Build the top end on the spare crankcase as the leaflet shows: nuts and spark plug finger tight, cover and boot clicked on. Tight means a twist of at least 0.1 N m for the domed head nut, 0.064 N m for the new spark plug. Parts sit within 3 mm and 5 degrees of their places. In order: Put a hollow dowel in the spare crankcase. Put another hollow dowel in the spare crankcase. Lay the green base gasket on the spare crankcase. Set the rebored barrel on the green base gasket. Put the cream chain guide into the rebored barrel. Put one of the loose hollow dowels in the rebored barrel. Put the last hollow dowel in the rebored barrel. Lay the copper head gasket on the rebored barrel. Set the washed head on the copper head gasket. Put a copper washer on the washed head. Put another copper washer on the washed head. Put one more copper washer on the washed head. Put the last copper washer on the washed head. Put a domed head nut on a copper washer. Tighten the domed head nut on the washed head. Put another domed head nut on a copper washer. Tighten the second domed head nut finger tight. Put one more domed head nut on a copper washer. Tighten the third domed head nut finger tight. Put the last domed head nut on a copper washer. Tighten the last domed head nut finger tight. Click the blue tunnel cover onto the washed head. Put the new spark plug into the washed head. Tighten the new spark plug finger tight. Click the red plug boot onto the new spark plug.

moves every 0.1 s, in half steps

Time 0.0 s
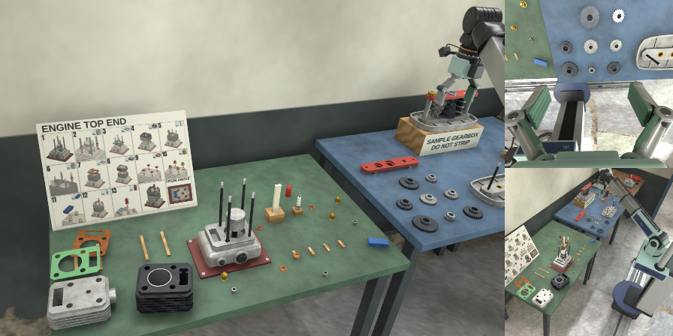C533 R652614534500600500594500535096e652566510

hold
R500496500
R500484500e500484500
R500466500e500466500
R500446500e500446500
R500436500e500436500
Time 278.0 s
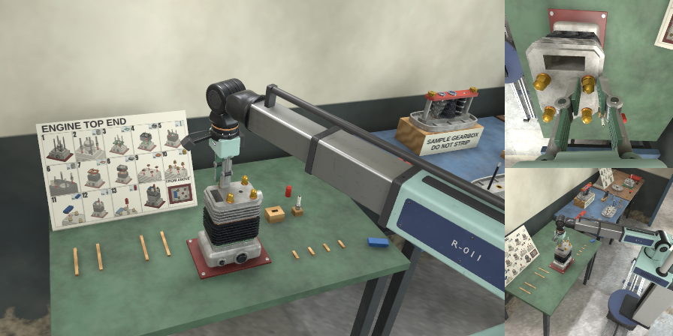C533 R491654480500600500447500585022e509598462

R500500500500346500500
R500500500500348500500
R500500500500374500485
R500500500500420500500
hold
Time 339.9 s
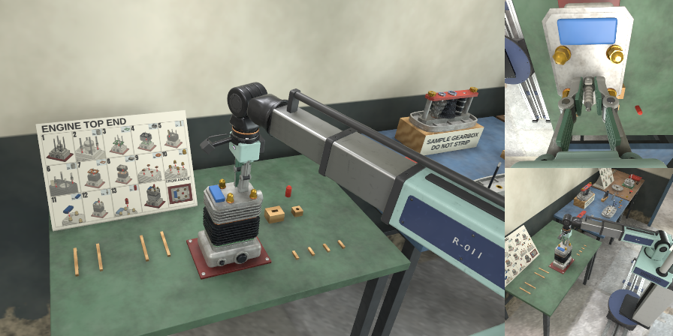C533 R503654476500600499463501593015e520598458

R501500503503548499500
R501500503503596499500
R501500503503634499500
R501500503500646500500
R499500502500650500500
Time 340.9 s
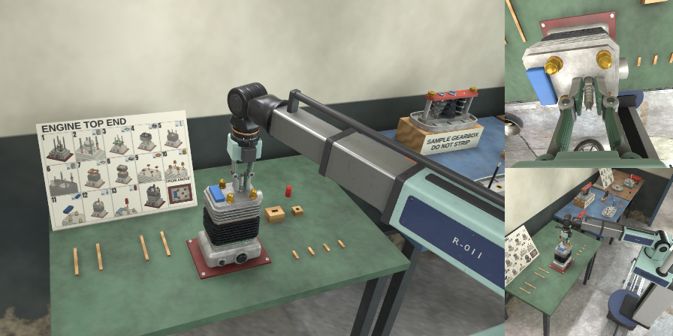C533 R503654476500600500596500528015e520598458

R499500502500650500500
R499500502500650500500
R499500502500650500500
R497500501500650500500
R497500501500650500500
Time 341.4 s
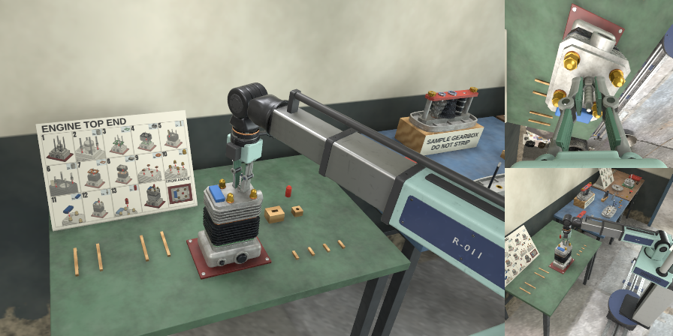C533 R503654476500600500563500422015e520598458

R497500501500650500500
R497500503500650500500
R498500504500642500500
R498500504500604500500
hold
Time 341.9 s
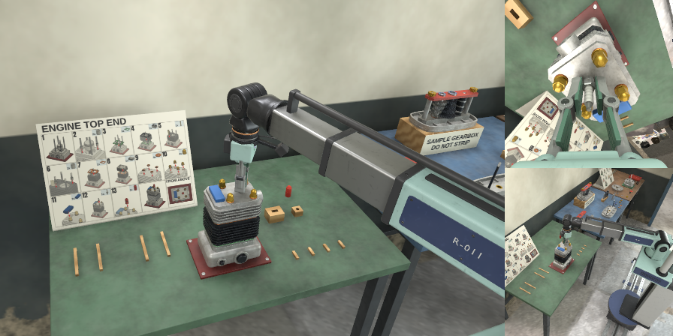C533 R503654476500600500480500402016e520598458

hold
hold
R499500502
hold
R499500502500502500515
R499500502500502500508
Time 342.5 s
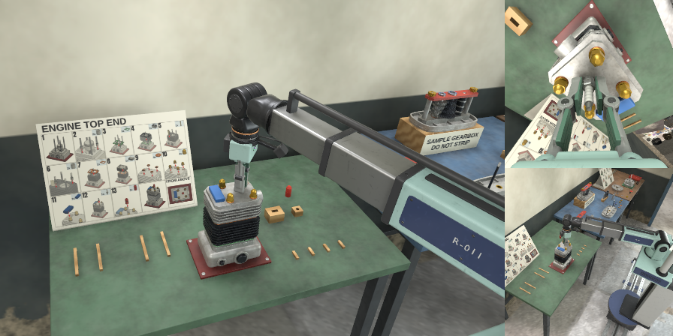C533 R503654476500600500471500404017e520598458

hold
hold
hold
hold
R500464500
R503432503
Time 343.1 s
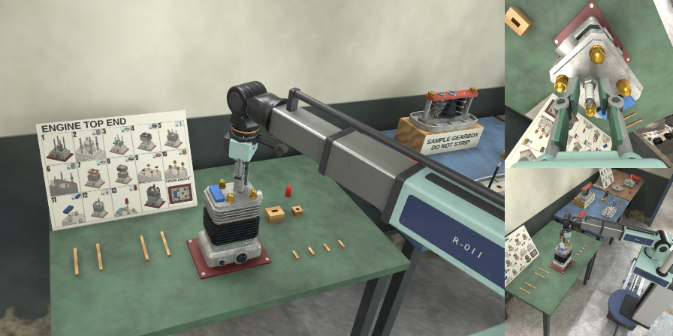C533 R503653477500600500470500405025e520597458

R515410525500502500500
R532420550
R553462586500504500500
R573508615503504499506
R580550624501506498500
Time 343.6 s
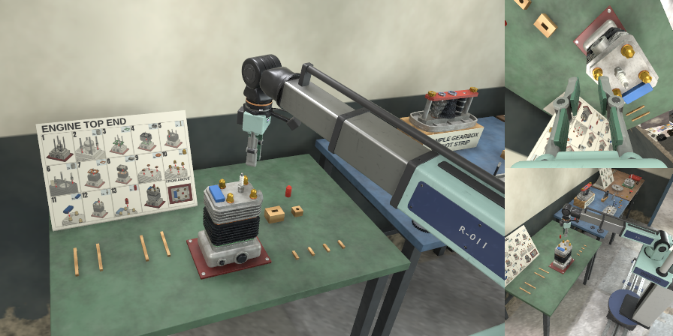C533 R512642491500600500468500405029e526587469

R581572627500506500500
R580582624500506500500
R579588622500506500500
R576594618503506499500
R572598616503508499508
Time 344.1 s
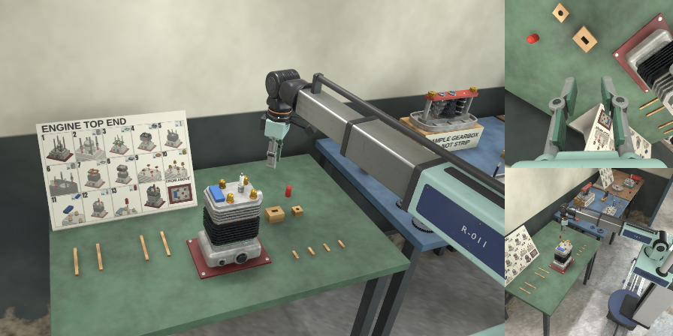C533 R528660517500600500464500407032e539601493

R571602614
R570606611500508500500
R568612606500506500500
R563616597500506500500
R551616581
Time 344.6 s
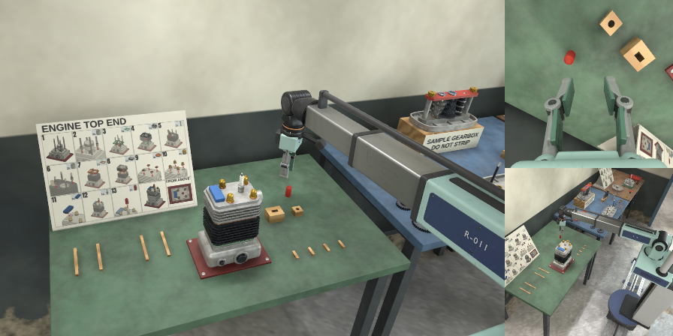C533 R542683539500600499460499409040e550621514

R539606559503504499500
R522574534
hold
hold
R502502501500500500500
hold
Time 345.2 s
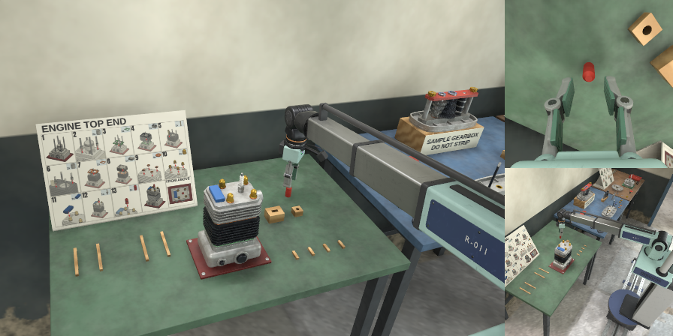C533 R546694545500600500458500409040e554634521

hold
R500514500
R501528498
R501542498
R500548500
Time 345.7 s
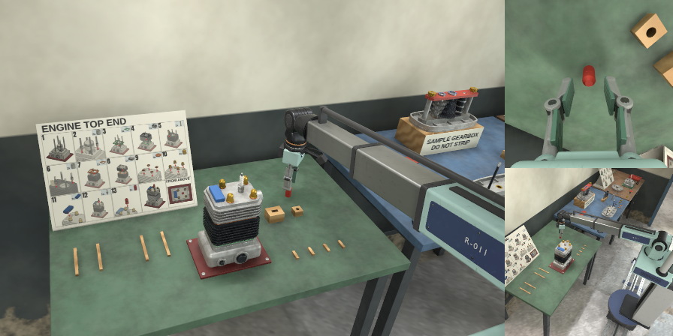C533 R546698545500600500458500409040e555637522

R500540500
R500530500
R500516500
hold
R500502500
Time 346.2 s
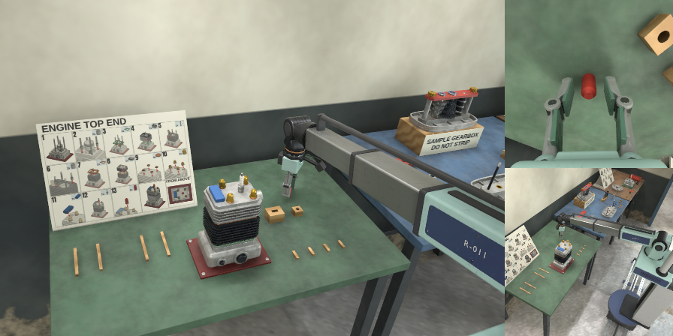C533 R546704545500600500458500409040e555642522

R500500500500500500467
hold
R500500500
hold
hold
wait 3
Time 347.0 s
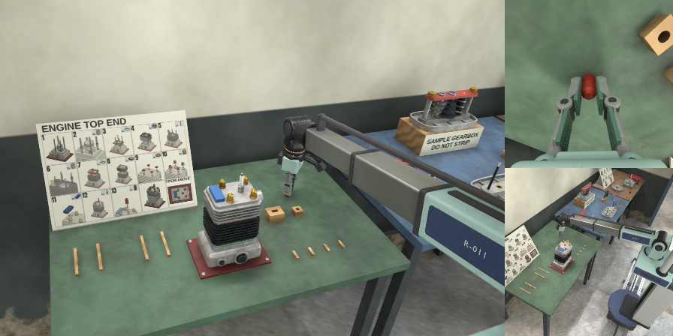C533 R546704545500600500458500409018e555642522

R494468489
R485432475
R471398454
R457382434
R449378419
